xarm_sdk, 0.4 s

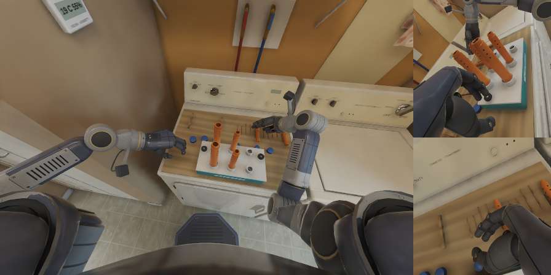R 524 -230 1061, 19 76 -62, 69 -55 -47, 16, tips 16 33 123, 23 64 125, 6 65 124, -10 41 65, -21 40 59. L 355 117 1101, 9 -26 -96, -33 90 -27, 35, tips 15 -22 125, 24 -72 126, 7 -72 126, -10 -40 66, -21 -39 60. Base. Head 0 55. Camera 105 0 1565, 57 0 -82, 0 -100 0
right.set_servo_cartesian([524.2, -230.0, 1061.3, -143.1, -39.2, 26.1])
right.set_gripper_position(146)
right.move_thumb(15.6, 33.0, 122.9)
right.move_index(23.2, 63.9, 124.9)
right.move_middle(6.2, 65.2, 124.3)
right.move_ring(-9.9, 40.7, 64.9)
right.move_little(-21.4, 39.7, 58.6)
left.set_servo_cartesian([355.4, 116.8, 1100.6, -164.2, -0.1, -160.2])
left.set_gripper_position(312)
left.move_thumb(15.0, -21.7, 124.6)
left.move_index(24.2, -71.7, 125.5)
left.move_middle(6.6, -72.0, 125.6)
left.move_ring(-9.9, -40.2, 66.1)
left.move_little(-21.4, -38.9, 59.6)
base.move(0.0, 0.0, 0.0)
head.move(0.0, 55.0)

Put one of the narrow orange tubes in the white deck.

right.set_servo_cartesian([562.3, -261.9, 1057.5, -159.0, -16.9, 11.3])
right.set_gripper_position(226)
right.move_thumb(14.7, 26.8, 124.2)
right.move_index(23.5, 66.4, 125.2)
right.move_middle(6.2, 66.7, 125.1)
right.move_ring(-9.9, 40.6, 65.9)
right.move_little(-21.2, 39.5, 59.5)
left.set_servo_cartesian([355.3, 117.0, 1100.7, -164.1, -0.1, -160.2])
left.set_gripper_position(315)
left.move_thumb(14.5, -21.1, 124.7)
left.move_index(24.3, -72.4, 125.5)
left.move_middle(6.6, -72.0, 125.7)
left.move_ring(-9.9, -40.2, 65.8)
left.move_little(-20.9, -39.5, 58.9)
base.move(0.0, -0.1, 0.0)
head.move(-0.1, 54.9)
